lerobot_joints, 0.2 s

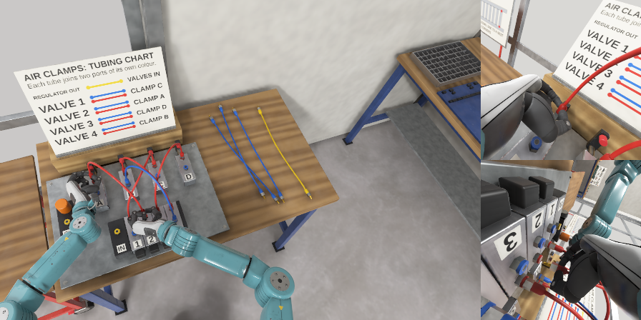R joints 79 17 -77 83 -139 24 135, 659 76 102, 89 20 -41, -21 98 2, 2, tips 17 34 106, 19 57 107, 6 45 63. L joints 76 29 -72 67 -2 -51 156, 796 245 98, 84 -38 -38, -41 -91 0, 2, tips 17 -35 106, 18 -57 108, 6 -46 62. Torso joints 236. Base. Camera 254 -76 1125, 48 -16 -86, -11 -99 12
{"right_j1.pos": 78.9, "right_j2.pos": 16.9, "right_j3.pos": -77.2, "right_j4.pos": 83.4, "right_j5.pos": -139.1, "right_j6.pos": 24.3, "right_j7.pos": 134.8, "right_grip.pos": 2, "right_thumb_x.pos": 17.5, "right_thumb_y.pos": 34.0, "right_thumb_z.pos": 106.2, "right_index_x.pos": 19.2, "right_index_y.pos": 56.8, "right_index_z.pos": 107.2, "right_middle_x.pos": 6.4, "right_middle_y.pos": 45.4, "right_middle_z.pos": 62.9, "left_j1.pos": 76.3, "left_j2.pos": 29.4, "left_j3.pos": -72.3, "left_j4.pos": 67.5, "left_j5.pos": -1.7, "left_j6.pos": -51.2, "left_j7.pos": 156.2, "left_grip.pos": 2, "left_thumb_x.pos": 17.4, "left_thumb_y.pos": -34.7, "left_thumb_z.pos": 106.5, "left_index_x.pos": 18.4, "left_index_y.pos": -57.4, "left_index_z.pos": 108.0, "left_middle_x.pos": 6.2, "left_middle_y.pos": -45.6, "left_middle_z.pos": 62.4, "t1.pos": 236.0, "forward.pos": 0.0, "left.pos": 0.0, "turn_left.pos": 0.0}

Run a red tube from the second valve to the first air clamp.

{"right_j1.pos": 77.4, "right_j2.pos": 17.1, "right_j3.pos": -76.3, "right_j4.pos": 83.2, "right_j5.pos": -139.7, "right_j6.pos": 22.5, "right_j7.pos": 135.2, "right_grip.pos": 0, "right_thumb_x.pos": 17.8, "right_thumb_y.pos": 41.3, "right_thumb_z.pos": 102.9, "right_index_x.pos": 20.5, "right_index_y.pos": 48.0, "right_index_z.pos": 102.2, "right_middle_x.pos": 6.5, "right_middle_y.pos": 45.5, "right_middle_z.pos": 63.0, "left_j1.pos": 73.2, "left_j2.pos": 29.2, "left_j3.pos": -69.2, "left_j4.pos": 67.5, "left_j5.pos": -8.1, "left_j6.pos": -49.4, "left_j7.pos": 160.4, "left_grip.pos": 0, "left_thumb_x.pos": 18.4, "left_thumb_y.pos": -42.9, "left_thumb_z.pos": 103.2, "left_index_x.pos": 20.4, "left_index_y.pos": -47.4, "left_index_z.pos": 101.9, "left_middle_x.pos": 6.2, "left_middle_y.pos": -45.6, "left_middle_z.pos": 62.5, "t1.pos": 235.4, "forward.pos": 0.3, "left.pos": 0.0, "turn_left.pos": 0.0}
